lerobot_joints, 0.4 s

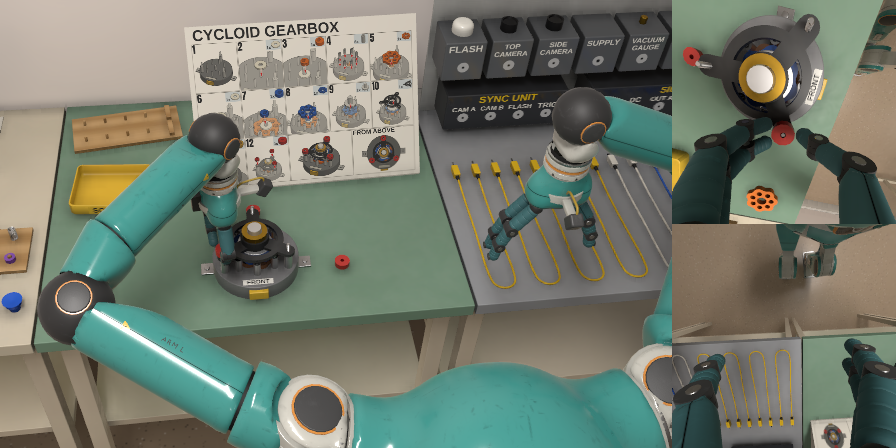R joints 139 66 -47 117 131 -115 7, 346 -136 205, 0 0 -100, 0 100 0, 126, tips 0 -75 146, 12 74 147, -12 74 147. L joints 129 94 -73 107 -72 101 -126, 488 327 90, 3 1 -100, -99 -17 -3, 26, tips 0 22 145, 12 -21 146, -12 -21 146. Torso joints 279. Base. Camera -418 302 1081, 68 -12 -72, -13 -99 4
{"right_j1.pos": 138.9, "right_j2.pos": 66.4, "right_j3.pos": -47.2, "right_j4.pos": 116.9, "right_j5.pos": 131.0, "right_j6.pos": -115.3, "right_j7.pos": 6.6, "right_grip.pos": 100, "right_thumb_x.pos": 0.0, "right_thumb_y.pos": -74.9, "right_thumb_z.pos": 145.6, "right_index_x.pos": 11.5, "right_index_y.pos": 73.6, "right_index_z.pos": 146.7, "right_middle_x.pos": -11.5, "right_middle_y.pos": 73.6, "right_middle_z.pos": 146.7, "left_j1.pos": 128.8, "left_j2.pos": 94.4, "left_j3.pos": -72.9, "left_j4.pos": 107.0, "left_j5.pos": -72.2, "left_j6.pos": 100.7, "left_j7.pos": -126.4, "left_grip.pos": 20, "left_thumb_x.pos": 0.0, "left_thumb_y.pos": 21.9, "left_thumb_z.pos": 145.1, "left_index_x.pos": 11.5, "left_index_y.pos": -20.7, "left_index_z.pos": 146.2, "left_middle_x.pos": -11.5, "left_middle_y.pos": -20.7, "left_middle_z.pos": 146.4, "t1.pos": 279.0, "forward.pos": 0.0, "left.pos": 0.0, "turn_left.pos": 0.0}

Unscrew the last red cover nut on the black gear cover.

{"right_j1.pos": 138.9, "right_j2.pos": 66.4, "right_j3.pos": -47.2, "right_j4.pos": 116.9, "right_j5.pos": 131.0, "right_j6.pos": -115.3, "right_j7.pos": 6.6, "right_grip.pos": 100, "right_thumb_x.pos": 0.0, "right_thumb_y.pos": -74.9, "right_thumb_z.pos": 145.6, "right_index_x.pos": 11.5, "right_index_y.pos": 73.6, "right_index_z.pos": 146.8, "right_middle_x.pos": -11.5, "right_middle_y.pos": 73.6, "right_middle_z.pos": 146.8, "left_j1.pos": 125.3, "left_j2.pos": 94.9, "left_j3.pos": -68.9, "left_j4.pos": 106.7, "left_j5.pos": -71.9, "left_j6.pos": 100.7, "left_j7.pos": -163.2, "left_grip.pos": 20, "left_thumb_x.pos": 0.0, "left_thumb_y.pos": 22.0, "left_thumb_z.pos": 145.1, "left_index_x.pos": 11.5, "left_index_y.pos": -20.8, "left_index_z.pos": 146.2, "left_middle_x.pos": -11.5, "left_middle_y.pos": -20.8, "left_middle_z.pos": 146.3, "t1.pos": 279.0, "forward.pos": 0.0, "left.pos": 0.0, "turn_left.pos": 0.0}
